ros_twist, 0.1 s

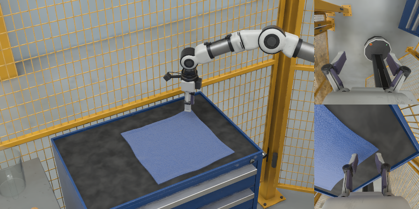R 581 -673 1009, 0 0 -100, -68 -73 0, 44. L 563 247 1147, 0 0 -100, 0 -100 0, 96. Camera 1354 716 2148, -34 -74 -58, -90 44 -4

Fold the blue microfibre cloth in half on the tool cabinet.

right_twist: {linear: {x: 0.011, y: -0.008, z: -0.028}, angular: {x: 0.00, y: 0.00, z: 0.00}}
right_gripper: {position: 0.044}
left_twist: {linear: {x: 0.000, y: 0.000, z: 0.000}, angular: {x: 0.00, y: 0.00, z: 0.00}}
left_gripper: {position: 0.096}
